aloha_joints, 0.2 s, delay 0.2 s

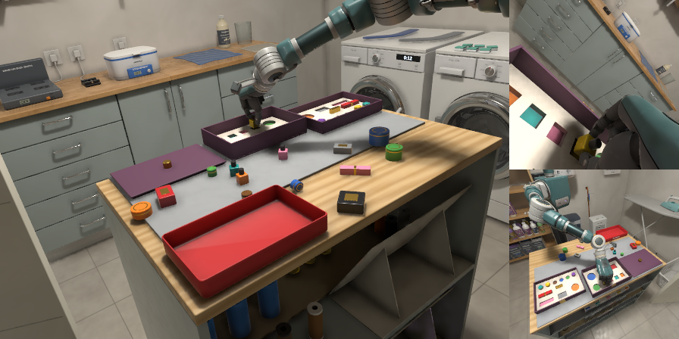R joints 90 25 -122 55 -123 52 -103, 759 -256 53, 5 -21 -98, 90 -41 13, 10, tips 16 29 124, 16 63 125, 6 45 62, -10 43 56, -22 42 51. Torso joints 728. Base. Camera 159 695 449, 49 -75 -45, -86 -50 -10
[1.570, 0.439, -2.122, 0.968, -2.152, 0.910, -1.800, 0.11, 0.016, 0.029, 0.124, 0.016, 0.063, 0.125, 0.006, 0.045, 0.062, -0.010, 0.043, 0.056, -0.022, 0.042, 0.051, 0.728, 0.000, 0.000, 0.000]

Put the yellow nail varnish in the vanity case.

[1.564, 0.411, -2.142, 0.951, -2.178, 0.941, -1.793, 0.00, 0.017, 0.039, 0.121, 0.016, 0.054, 0.122, 0.006, 0.045, 0.063, -0.011, 0.042, 0.056, -0.022, 0.042, 0.051, 0.728, 0.000, 0.000, 0.000]
